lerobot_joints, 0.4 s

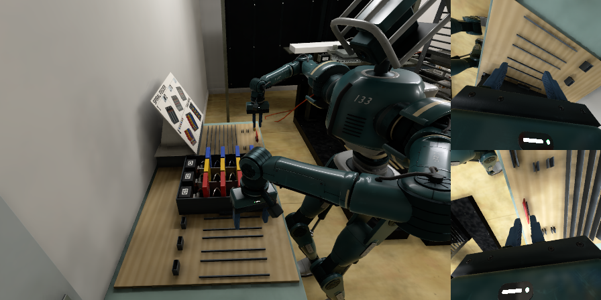R joints 86 107 -96 128 -95 81 -56, 257 -438 105, -1 2 -100, 98 -21 -1, 19. L joints 99 42 -102 95 -83 79 144, 496 186 149, 3 -6 -100, 100 4 3, 72. Torso joints 424. Base. Camera 640 605 678, -16 -82 -55, -97 22 -5
{"right_j1.pos": 85.7, "right_j2.pos": 107.3, "right_j3.pos": -96.5, "right_j4.pos": 128.4, "right_j5.pos": -94.5, "right_j6.pos": 81.0, "right_j7.pos": -56.4, "right_grip.pos": 17, "left_j1.pos": 98.6, "left_j2.pos": 41.8, "left_j3.pos": -102.4, "left_j4.pos": 94.9, "left_j5.pos": -83.3, "left_j6.pos": 79.3, "left_j7.pos": 144.1, "left_grip.pos": 66, "t1.pos": 424.2, "forward.pos": 0.0, "left.pos": 0.0, "turn_left.pos": 0.0}

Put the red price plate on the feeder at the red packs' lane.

{"right_j1.pos": 84.4, "right_j2.pos": 107.2, "right_j3.pos": -97.7, "right_j4.pos": 128.3, "right_j5.pos": -96.5, "right_j6.pos": 78.9, "right_j7.pos": -56.0, "right_grip.pos": 15, "left_j1.pos": 98.6, "left_j2.pos": 41.8, "left_j3.pos": -102.4, "left_j4.pos": 94.9, "left_j5.pos": -83.4, "left_j6.pos": 79.3, "left_j7.pos": 144.1, "left_grip.pos": 65, "t1.pos": 424.0, "forward.pos": 0.0, "left.pos": 0.1, "turn_left.pos": 0.0}
